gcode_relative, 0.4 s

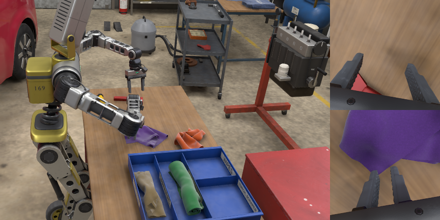R 357 -81 38, 0 0 -100, 91 -42 0, 20. L 430 238 145, 5 -17 -98, -97 -26 -1, 70. Base. Camera 67 -1705 1130, 24 84 -49, 97 -23 7

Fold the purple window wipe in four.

T1 G91 G1 X-4.3 Y3.5 Z6.8 A0.0 B0.0 C-14.2 S28.6
